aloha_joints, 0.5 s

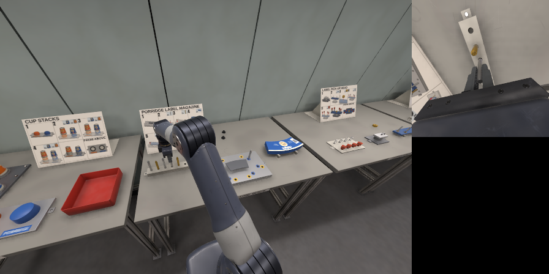R joints -20 51 59 0 70 -69, 596 200 953, 0 0 -100, -100 1 0, 11. Torso joints 516. Base. Head -14 39. Camera 25 133 1553, 75 -19 -63, -25 -97 0
[-0.357, 0.896, 1.029, -0.002, 1.214, -1.207, 0.10, 0.516, 0.000, 0.000, 0.000, -0.250, 0.680]

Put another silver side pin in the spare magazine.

[-0.357, 0.854, 0.996, -0.002, 1.290, -1.207, 0.00, 0.516, 0.000, 0.000, -0.001, -0.250, 0.680]
